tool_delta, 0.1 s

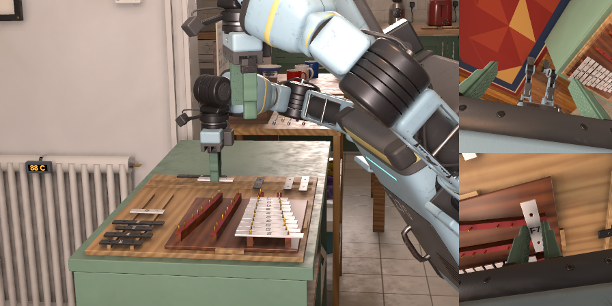R -47 508 1773, 0 100 1, 17 -1 99, 19. L 16 235 1239, 0 100 0, -15 0 99, 110. Base. Camera 600, -1 25 97, 100 3 0

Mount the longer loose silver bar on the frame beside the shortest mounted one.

R440499500501499499481 L500500500 B500500500
